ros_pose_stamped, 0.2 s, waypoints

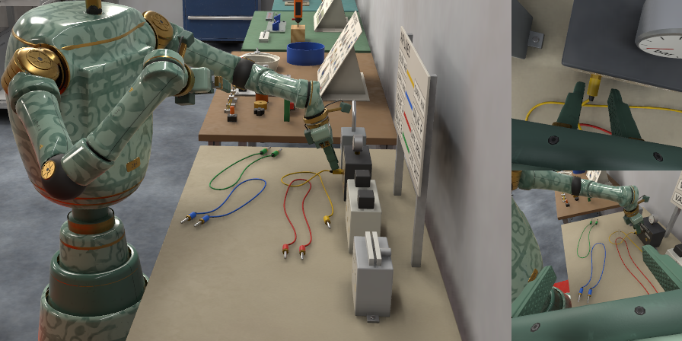R 430 -127 390, -14 90 -40, 97 21 13, 110. L 565 358 73, 34 15 -93, 38 -92 -1, 31. Base. Camera 1245 -1532 851, -41 83 -37, 90 44 0
right_pose: {position: {x: 0.4296, y: -0.1275, z: 0.3897}, orientation: {x: -0.496, y: -0.674, z: -0.384, w: 0.390}}
right_gripper: {position: 0.1100}
left_pose: {position: {x: 0.5651, y: 0.3579, z: 0.0730}, orientation: {x: -0.963, y: -0.191, z: -0.187, w: 0.043}}
left_gripper: {position: 0.0305}
base: {forward: 0.0000, left: 0.0000, turn_left: 0.000}

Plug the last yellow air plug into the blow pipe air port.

right_pose: {position: {x: 0.4291, y: -0.1276, z: 0.3900}, orientation: {x: -0.496, y: -0.674, z: -0.385, w: 0.390}}
left_pose: {position: {x: 0.5629, y: 0.3255, z: 0.0931}, orientation: {x: -0.975, y: -0.116, z: -0.189, w: 0.027}}
base: {forward: 0.0002, left: 0.0000, turn_left: 0.000}
